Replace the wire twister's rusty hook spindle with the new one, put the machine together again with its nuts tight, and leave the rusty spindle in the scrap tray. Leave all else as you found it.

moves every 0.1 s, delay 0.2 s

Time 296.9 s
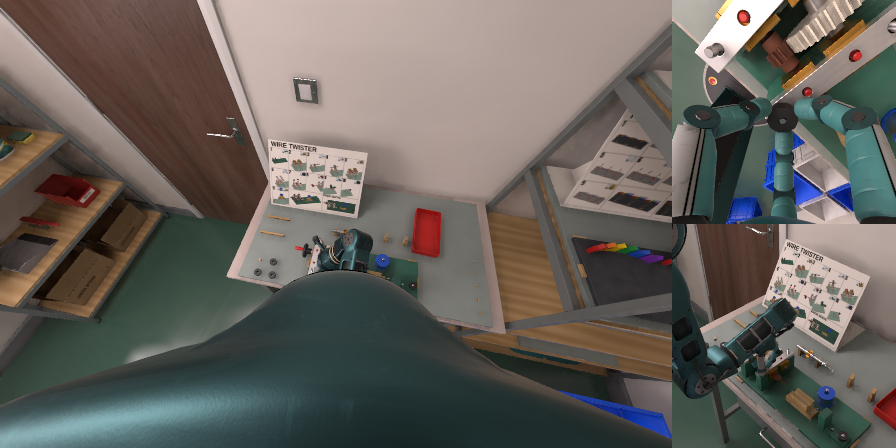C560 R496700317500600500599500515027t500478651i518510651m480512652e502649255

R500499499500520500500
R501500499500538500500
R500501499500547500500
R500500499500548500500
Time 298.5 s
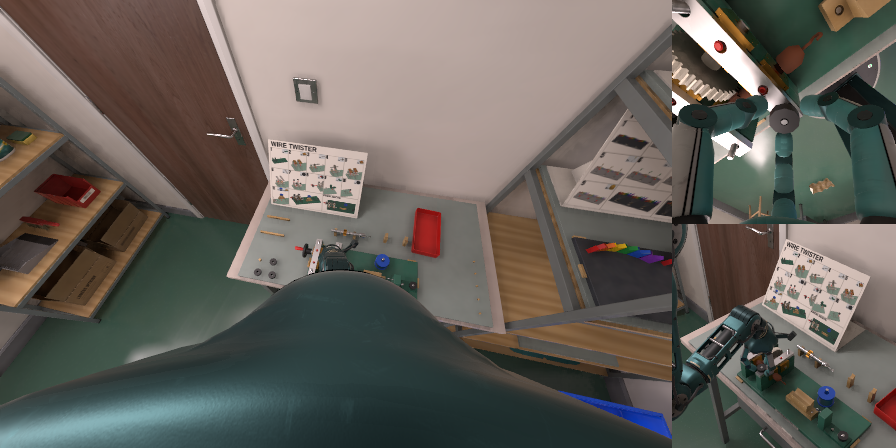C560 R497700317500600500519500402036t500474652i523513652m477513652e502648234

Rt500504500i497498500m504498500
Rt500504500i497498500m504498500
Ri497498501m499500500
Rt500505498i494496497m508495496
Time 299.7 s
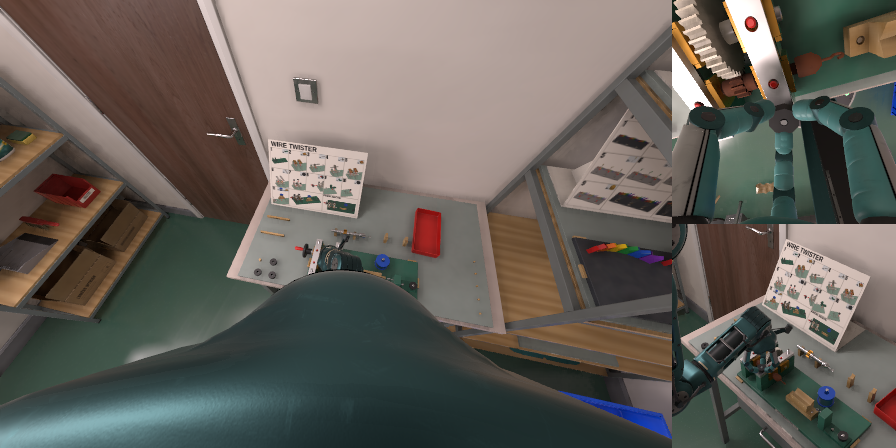C560 R497700317500600500561500421021t500482651i515509650m482511652e500648236

R501499499500458500500m538478468
R501499499499458500500t500528482i467481473
R502499499499458500500
R502499499499461500500t500522487i473485481m531482478
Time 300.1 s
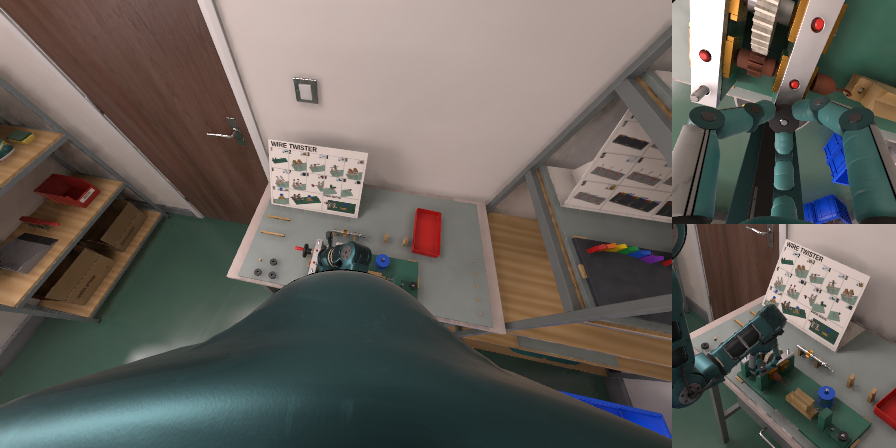C560 R497700317501600500596500471021t500482650i515509650m482510651e501649245

R502499499500476500500t500508496i490494495m512493494
R503499499500491501500t500499500i501500500m500500501
Rt500499500m499500500
Rt500499500i501501500m499501500
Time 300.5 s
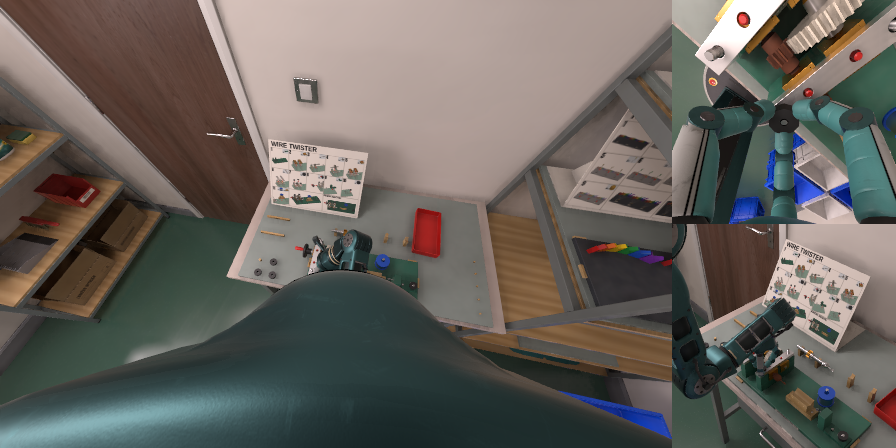C560 R496700317500600500599500515023t500481651i516509651m481511652e503649254

Rt500500499i501501499m498501499
Rt500499499i502501500m497501500
Ri502501500m498501500
R500500499500503499500
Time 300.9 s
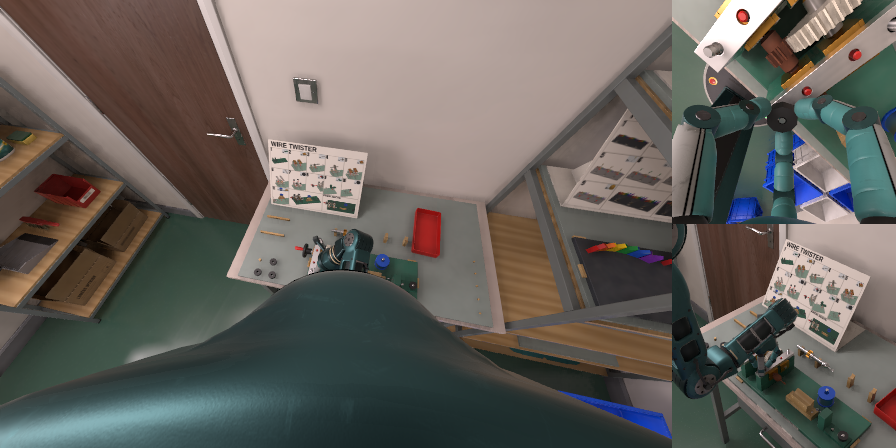C560 R497700317500600500599500515028t500477651i518510651m480512652e502649255

R500500500500520499500t500501499
R500499500500538500500
R500499499500547500500t500501499
R500500499500548500500t500501500
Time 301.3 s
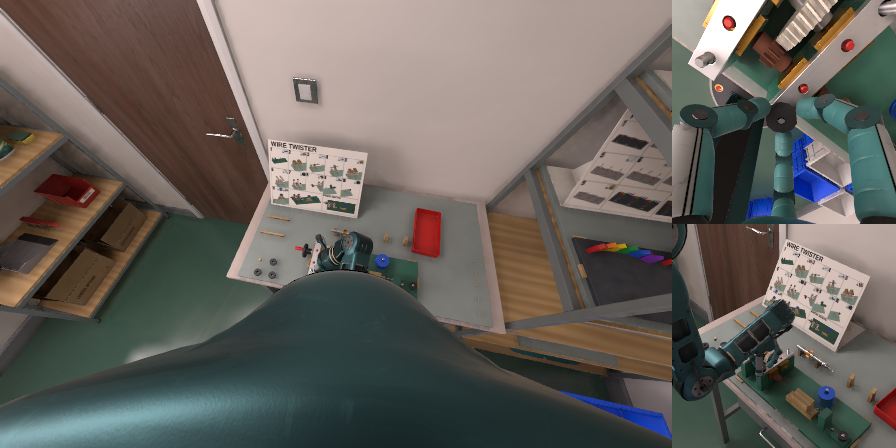C560 R497700317501600500600499495030t500477650i519511651m478513652e502649253

R500500499501548500500
R500500499501548500500
R500500499501548499500t500501500
R500500500501546499500
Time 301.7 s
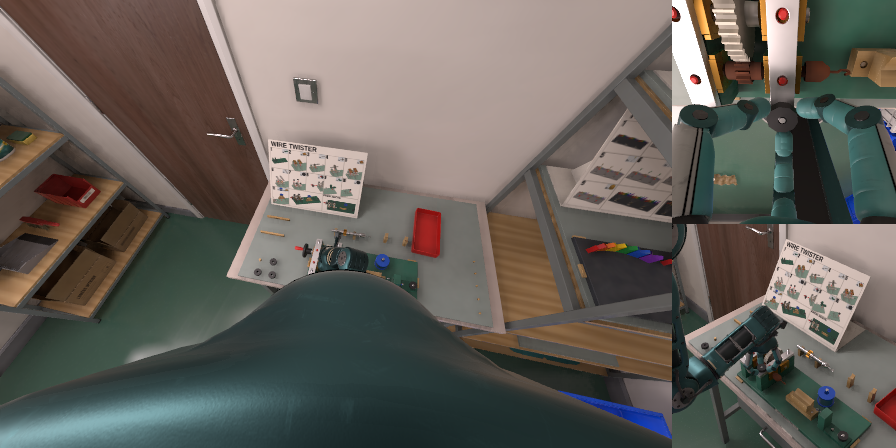C560 R497700317500600499571499430030t500477650i519511651m478513652e500649241

R500500501501533500500
R500499501501518500500
R500500500500508500500
Rt500498501i501501501
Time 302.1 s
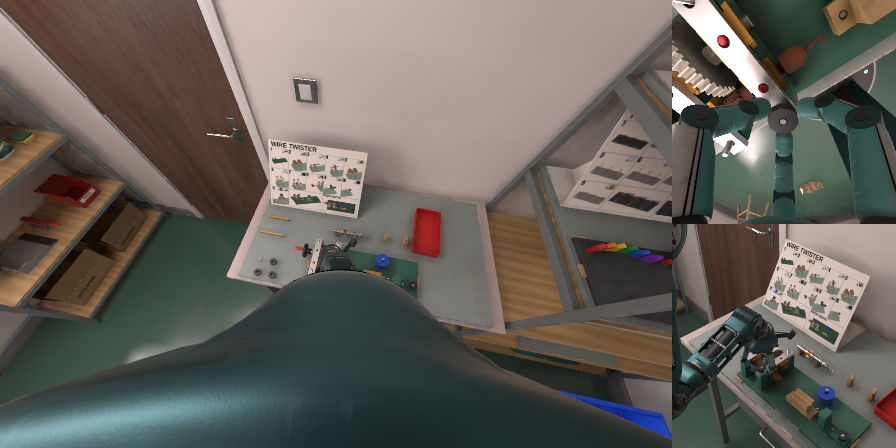C560 R497699317500600500523500403030t500478651i519511651m478513652e501648234

Rt500497501i502501501m499501500
Rt500499502i501500502m501499501
Rt500502501i498499501m503498500
Rt500503501i497498501
Rt500505500i496498500m504497500
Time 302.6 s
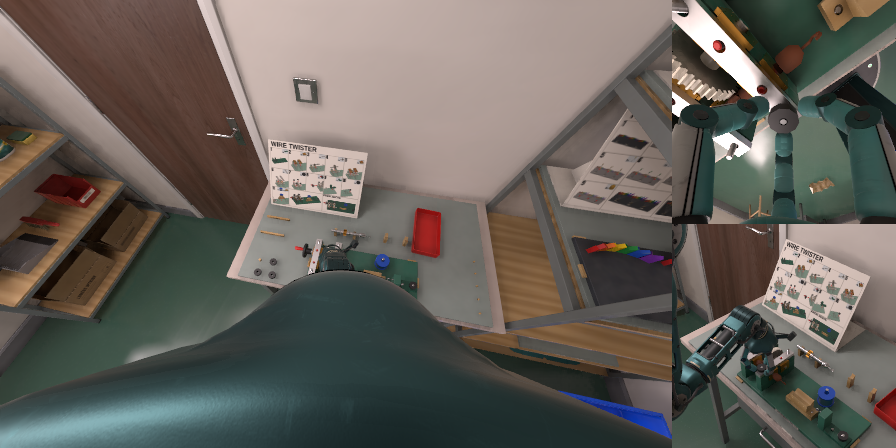C560 R497700317500600500519500402032t500476652i521512652m478513652e502648234

Rt500503499i495497498m505497498
Rt500513494i483490490m518490491
R500500500500497500500t500518490i477487485m524486485
R500499500500483500500t500519490i477487485m525486484
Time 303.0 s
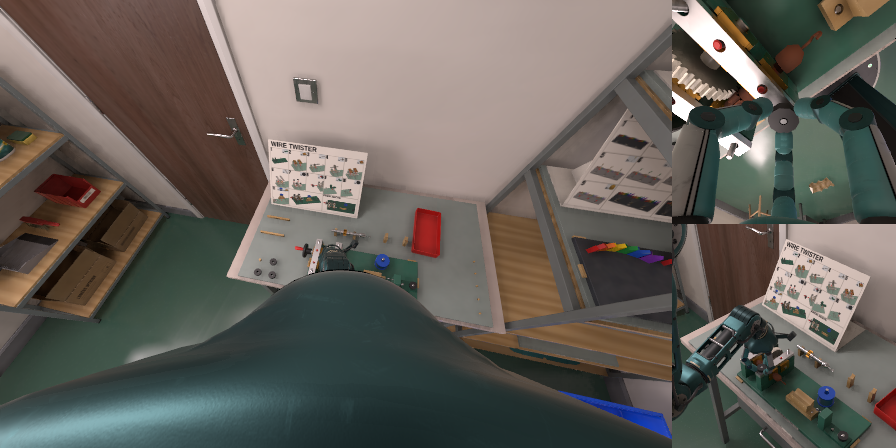C560 R497700317500600500519500402025t500479652i517510652m480511653e502648234

R500499499500468500500t500517491i479488486m524486485
R500499499500460500500t500518491i478488486m525485484
R500499499500459500500t500521488i475486482m529483480
R500499499500459501500t500524486i472484479m532481477
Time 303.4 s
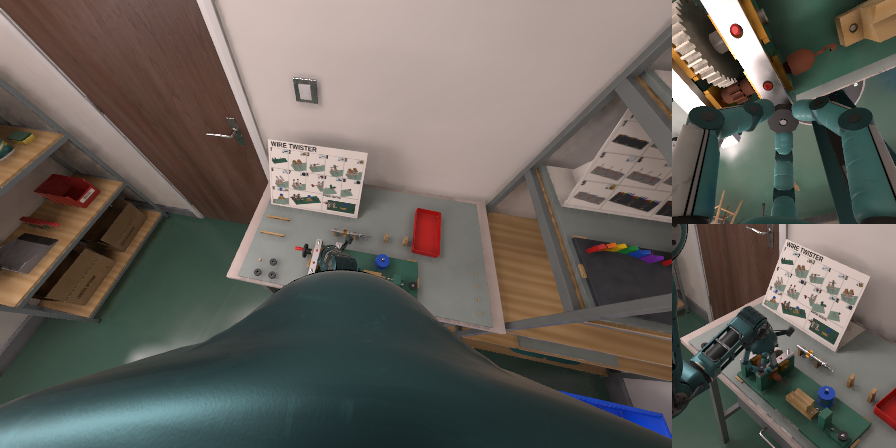C560 R497700317501600500549500413022t500481651i515509651m481511652e501648235

R500499499499459501500t500526484i469482475m534480473
R500499499499458500500t500526484i468482475m535479473
R501499498500458500500t500527484i468482474m535479472
R501499498500459500500t500527483i467481473m536479471
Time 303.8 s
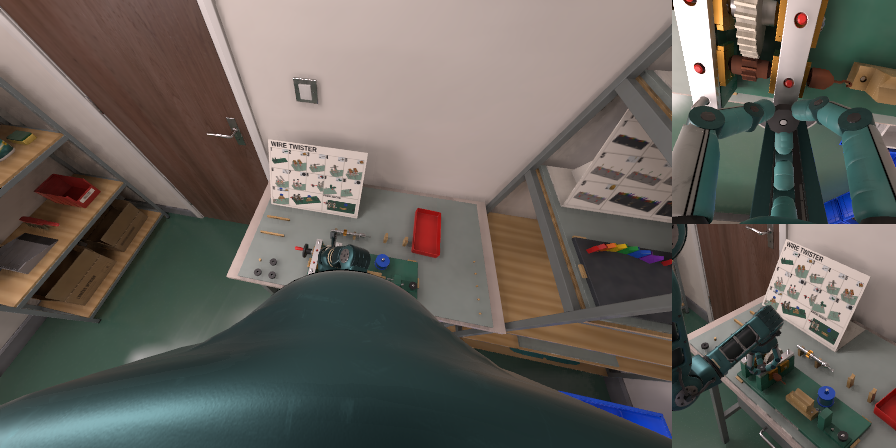C560 R497700317500600500590500457021t500481651i515509651m482511651e500649243

R501499499499462500500
R502498499499476500500
Rm537478470
hold
